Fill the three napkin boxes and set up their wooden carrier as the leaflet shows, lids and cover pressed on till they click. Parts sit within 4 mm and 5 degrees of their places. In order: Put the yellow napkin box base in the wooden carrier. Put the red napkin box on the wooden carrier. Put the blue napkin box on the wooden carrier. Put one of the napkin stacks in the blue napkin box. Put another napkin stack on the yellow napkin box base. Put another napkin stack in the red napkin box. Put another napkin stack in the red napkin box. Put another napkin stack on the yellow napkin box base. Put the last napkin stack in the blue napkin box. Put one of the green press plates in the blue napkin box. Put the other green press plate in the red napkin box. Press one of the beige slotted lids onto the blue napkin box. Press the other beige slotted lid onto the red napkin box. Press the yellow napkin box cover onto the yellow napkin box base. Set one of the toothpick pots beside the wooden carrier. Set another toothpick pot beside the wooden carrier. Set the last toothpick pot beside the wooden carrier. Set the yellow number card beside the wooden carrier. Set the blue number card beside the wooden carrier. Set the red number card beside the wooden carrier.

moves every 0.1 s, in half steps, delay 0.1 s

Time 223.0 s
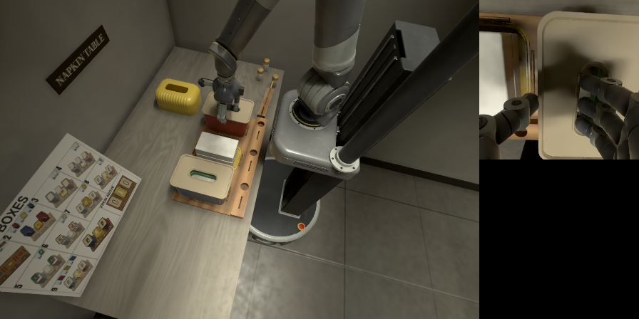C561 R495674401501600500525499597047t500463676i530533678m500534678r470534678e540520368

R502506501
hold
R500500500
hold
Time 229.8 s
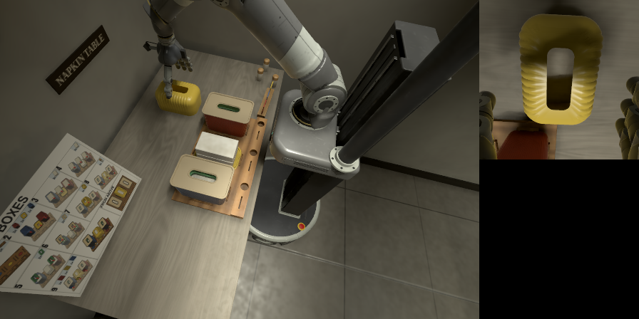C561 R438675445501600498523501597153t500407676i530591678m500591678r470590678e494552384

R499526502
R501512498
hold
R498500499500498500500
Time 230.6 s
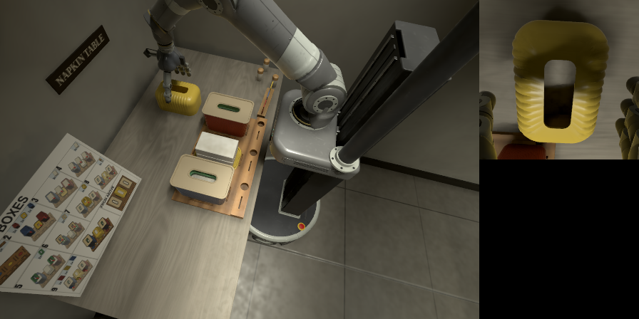C561 R437680446500600499523501597153t500407676i530591678m500590678r470590678e492553384

R500524500t500502500i500497500m500498500r500498500
R500534500t500503501i500498500m500499500r500498500
R500540500t500509503i500495502m500495502r500495502e483522501
R502538501t500501500i500499500m500501500r500501500
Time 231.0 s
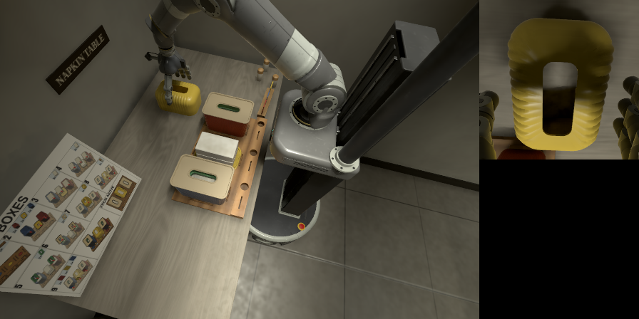C561 R437686446500600499523501597152t500412677i530586678m500587679r470586679e489557385

R503534500t500504502i500497501m500498501r500498501
R503524500t500497499i500502499m500502499r500502499
R501516498t500503501i500499500m500499500r500498500
Rt500509502i500496501m500496501r500495501
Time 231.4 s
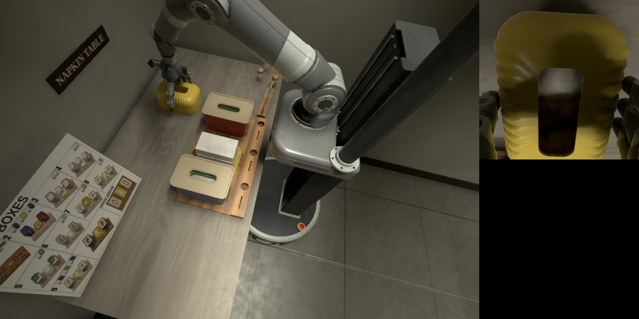C561 R437693446500600499523501597149t500414678i530585679m500586679r470585679e488560386

Rt500511503i500494502m500494502r500494502
Rt500494497i500503499m500502499r500503499
Rt500489495m500504498
Rt500493496i500501498m500502498r500501498
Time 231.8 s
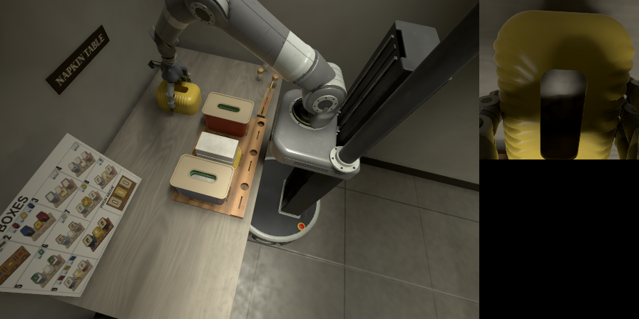C561 R437693446500600499523501597139t500421680i530581680m500583680r470581680e488560386

Rt500501498m500498499
Rt500506499i500496499m500497499r500497499
Rt500505500i500496500m500496500r500496500
Rt500503500i500495500m500496500r500496500
Rt500502500i500495500m500496500r500496500
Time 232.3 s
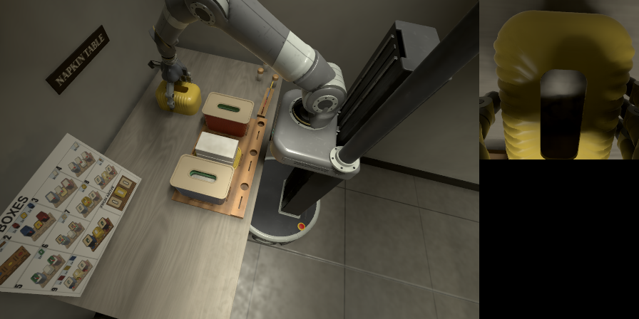C561 R437693446500600499523501597139t500419676i530580678m500581678r470580678e488560386

Rt500502500i500495500m500496500r500496500
Rt500502500i500495500m500496500r500496500
Rt500498500i500501500m500496500r500496500
Rm500496500r500501500
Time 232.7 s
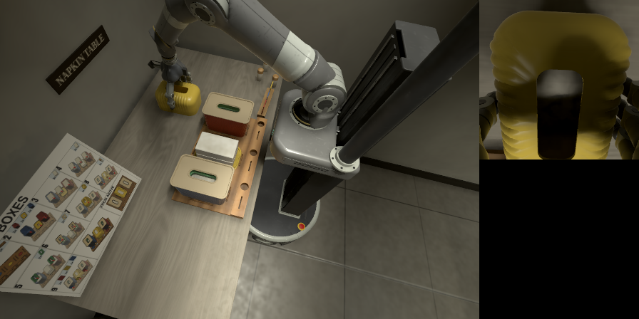C561 R437693446500600499523501597134t500420676i530575678m500576678r470576678e488560386

Rt500501500i500499500m500501500r500501500
Rt500509502i500495501m500499501r500497501
Rt500516503i500492501m500496501r500493501
Rt500519503i500490501m500491501r500490501
hold
Ri500489501m500491501r500490501
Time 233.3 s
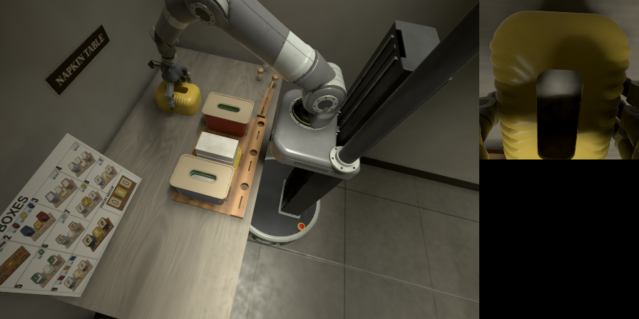C561 R437693445500600499523501597130t500421676i530574678m500574678r470574678e488560386

hold
R500498500
R500484500
R500466500
R501448498
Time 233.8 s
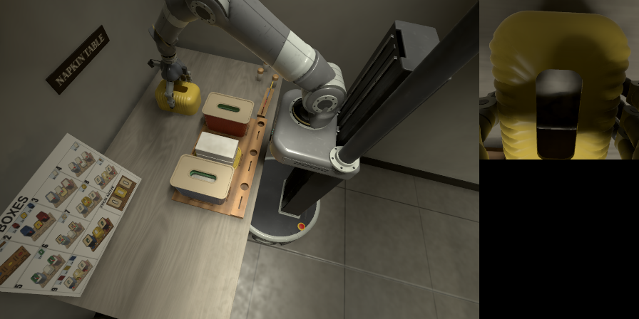C561 R437689446500600499523501597130t500421676i530574678m500574678r470574678e489558385

R505434494
R509424484
R511420472
R512418468
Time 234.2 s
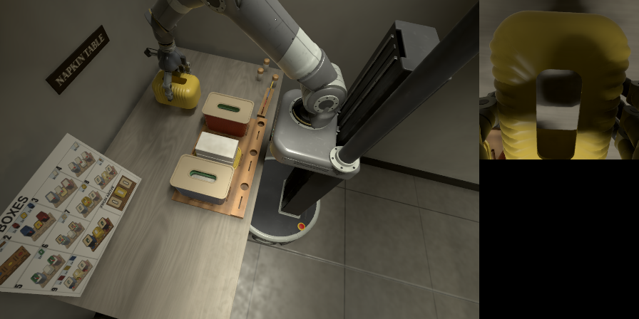C561 R438676443499600499523501597130t500421676i530574678m500574678r470574678e494551382

R515422465
R520428459
R525436450
R534450439
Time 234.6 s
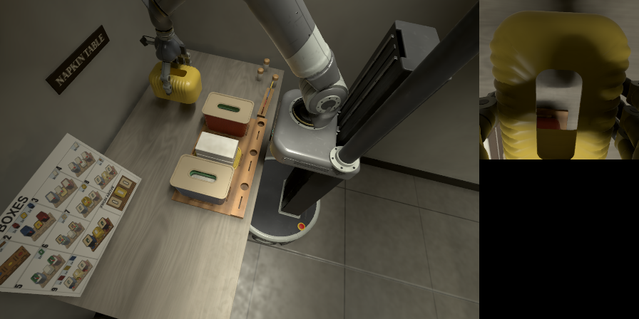C561 R443657433499600499523501597130t500421676i530574678m500574678r470574678e507537374

R542466433498502499500
R546484431
R550496430
R552500428
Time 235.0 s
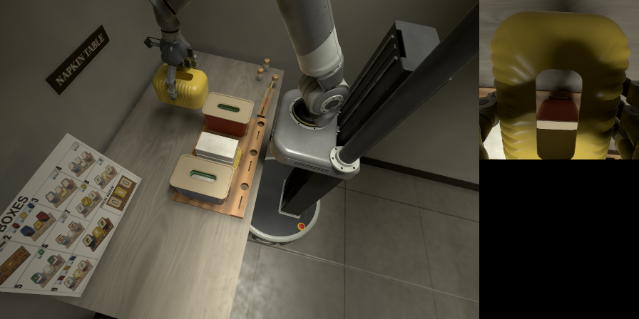C561 R453653418499600499524501597130t500421676i530574678m500574678r470574678e521528367

R552498428
R553498430
R553500430498502499500
R552500428
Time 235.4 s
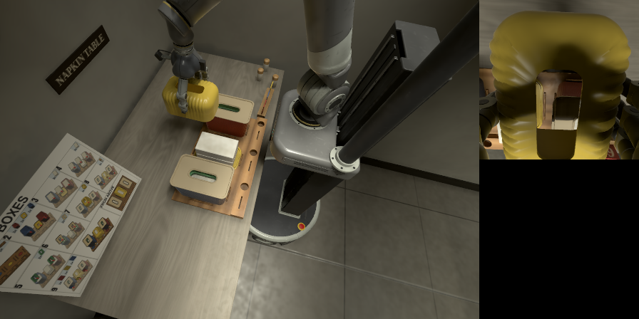C561 R465653402499600499525502597130t500421676i530574678m500574678r470574678e536522365

R550498430
R550498430
R552498431
R552498431
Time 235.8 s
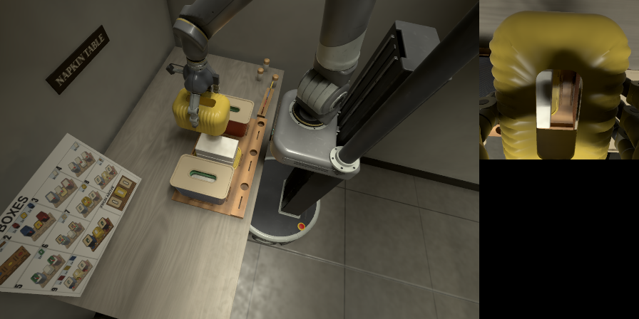C561 R476653386499600499525501597130t500421676i530574678m500574678r470574678e551517369

R550502430500502497500
R546516434
R539534446
R523546467
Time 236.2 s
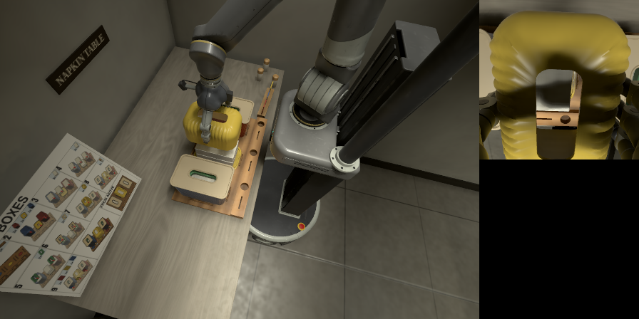C561 R487657372500600499526501597130t500421676i530574678m500574678r470574678e557516373

R509548487
R501538498
R502526504499500502500
R500512503
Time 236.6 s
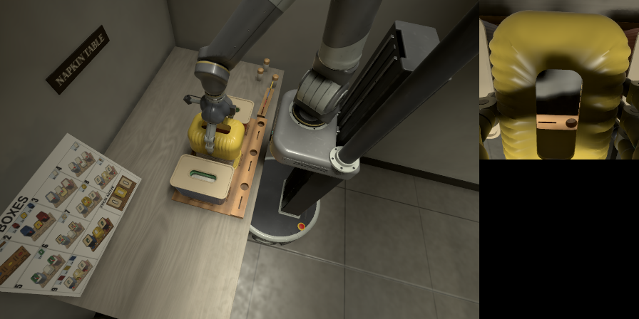C561 R488665371500600499526501597130t500421676i530574678m500574678r470574678e550518366

hold
hold
hold
R502512501e489506482
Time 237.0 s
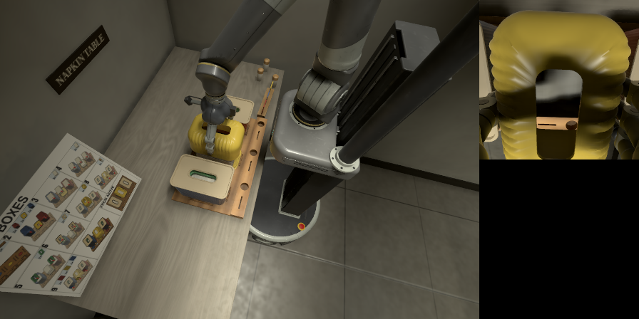C561 R488666371500600499526501597130t500421676i530574678m500574678r470574678e550518365

R500528500
R498538499
R499544502
R500548503
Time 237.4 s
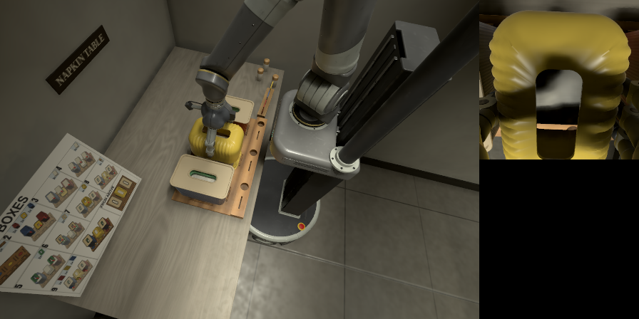C561 R488674371500600499526501597130t500421676i530574678m500574678r470574678e541521358

R502546501
R500542500
R502538501
R502526501
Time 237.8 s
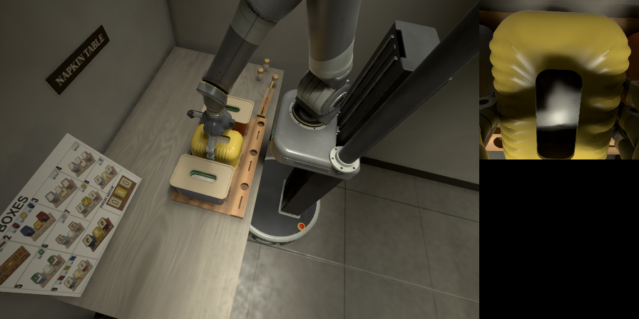C561 R488684371500600499526501597130t500421676i530574678m500574678r470574678e531526355

R500514500
R501504498
hold
R500500500
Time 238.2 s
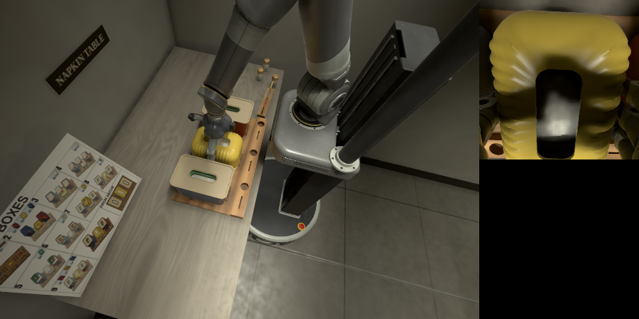C561 R488686371500600499526501597130t500421676i530574678m500574678r470574678e529526355

hold
hold
R500502500
R500506500
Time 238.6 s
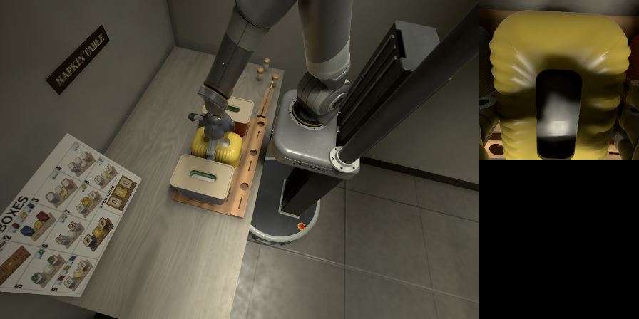C561 R488686371500600499526501597130t500421676i530574678m500574678r470574678e528527355

R500508500
R500506500
R502504501
R502504501t500516502i500490502r500490502
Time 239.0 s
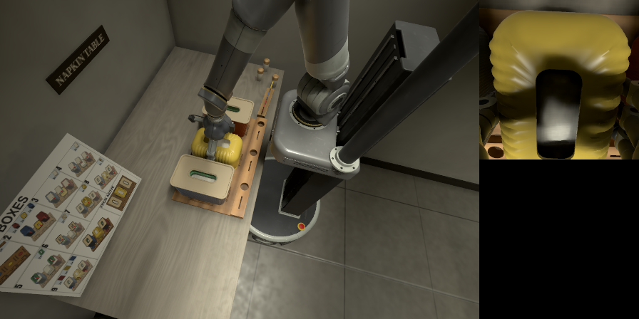C561 R488688371500600499526501597130t500421676i530574678m500574678r470574678e527528355

R500506500
hold
R500502500
R500504500
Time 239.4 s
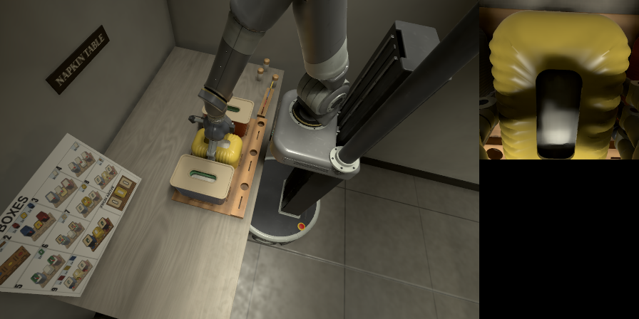C561 R488689371500600499526501597130t500421676i530574678m500574678r470574678e526528355

R500504500
R500506500
R500506500
R500500500
hold
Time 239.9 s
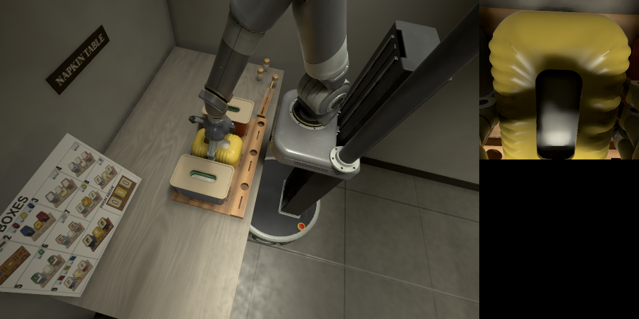C561 R488689371500600499526501597130t500421676i530574678m500574678r470574678e525528354

hold
R500500500
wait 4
R500498500
R500496500
R500496500
R500494500
hold
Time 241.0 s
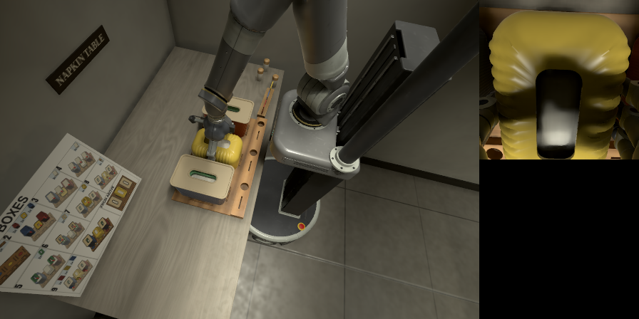C561 R488689371500600499526501597130t500421676i530574678m500574678r470574678e526528355

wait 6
R500500500
R500502500
R500502500
hold
